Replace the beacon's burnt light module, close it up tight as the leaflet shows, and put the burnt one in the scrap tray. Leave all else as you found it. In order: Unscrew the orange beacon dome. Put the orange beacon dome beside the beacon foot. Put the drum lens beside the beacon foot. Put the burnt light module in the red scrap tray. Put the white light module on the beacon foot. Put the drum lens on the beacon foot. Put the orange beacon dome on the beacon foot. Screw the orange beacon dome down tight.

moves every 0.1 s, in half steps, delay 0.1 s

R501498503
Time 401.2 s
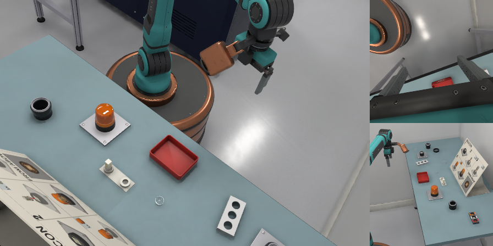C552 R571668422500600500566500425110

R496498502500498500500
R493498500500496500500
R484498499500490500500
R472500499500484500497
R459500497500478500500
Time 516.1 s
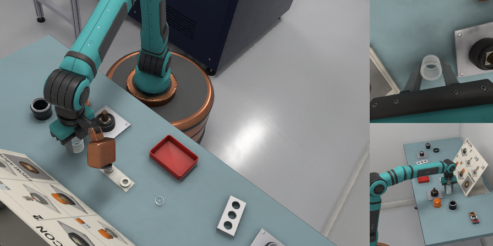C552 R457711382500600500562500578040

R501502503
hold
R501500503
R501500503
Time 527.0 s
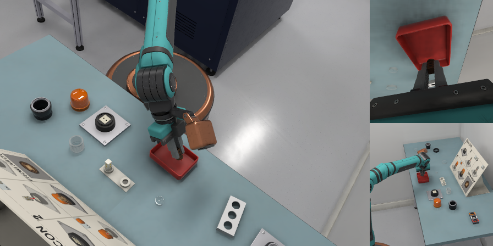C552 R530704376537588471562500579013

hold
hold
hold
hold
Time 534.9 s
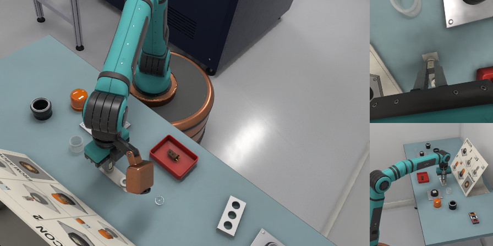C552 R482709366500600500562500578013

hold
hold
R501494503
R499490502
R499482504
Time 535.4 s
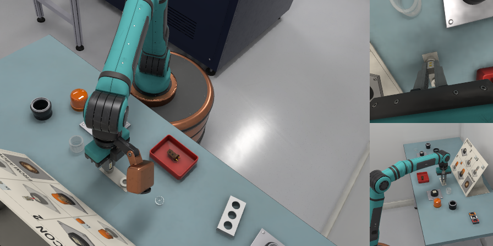C552 R482709366499600500562501578013

R499472504
R502462504
R502456501
R502452501
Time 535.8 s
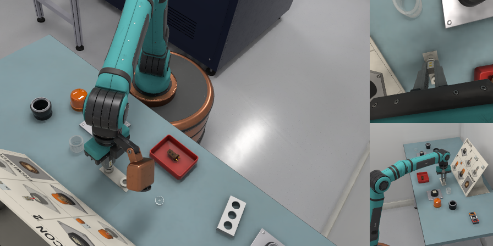C552 R482705366499600500562501578013

R501452503
R501460503
R499470502
R499482502
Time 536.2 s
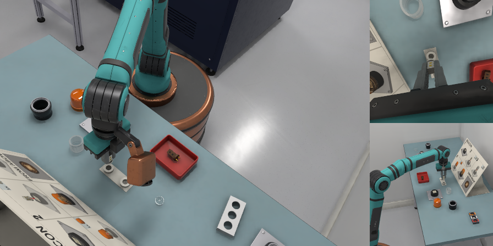C552 R482698366499600500562501578013

hold
hold
hold
R499496509
R497494519
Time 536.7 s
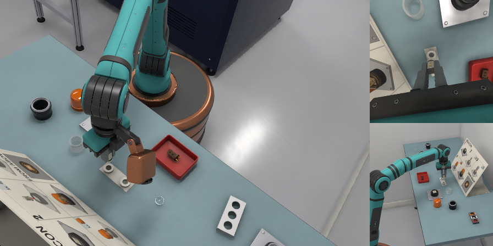C552 R482696366499600500562501578013

R494494534
R491494549
R488494562
R486494572
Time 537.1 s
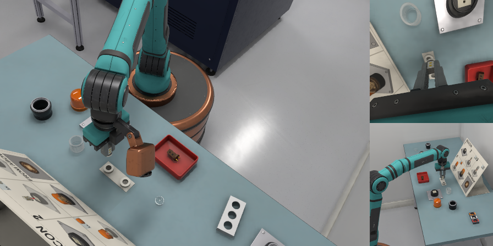C552 R481696371499600500562501578013

R482492582501498498500
R481490591
R483488592
R483488592
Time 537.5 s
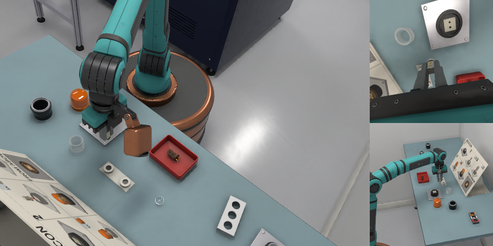C552 R478695384500600500562500579013

R482490589
R481494588
R483506573
R485518555
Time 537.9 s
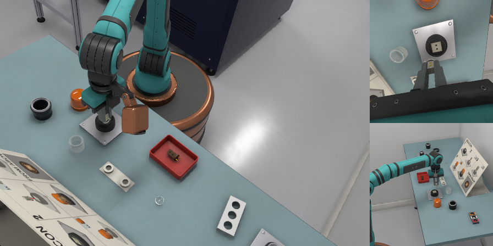C552 R475694398500600500561500579013

R490524534
R495522518
R498514511
hold
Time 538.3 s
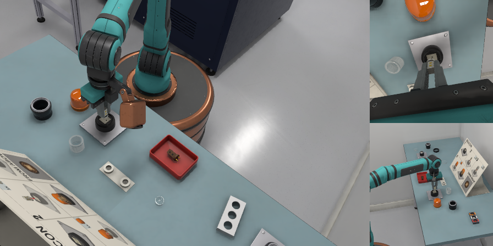C552 R474698403500600500561500579013

hold
R501498503
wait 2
R502502504
R502504504500502500500
R502506504
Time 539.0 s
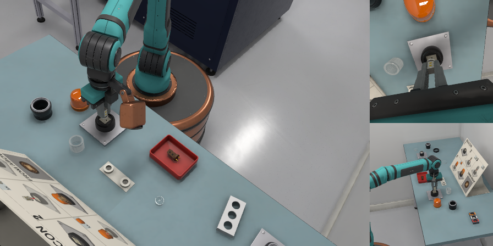C552 R474699404500600500562500579013

R502506504
hold
hold
hold
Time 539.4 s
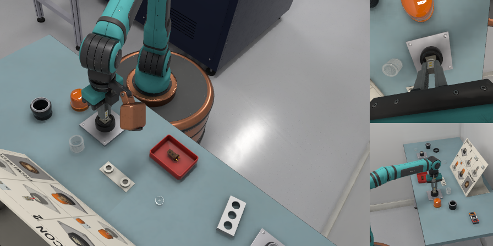C552 R474701404500600500562500578013

hold
R501498503
R499500504
hold
R501502506
R502502504
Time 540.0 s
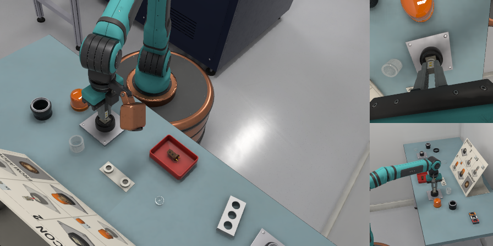C552 R474701404500600500562500578013

R501502503
R502504501
hold
R501504503
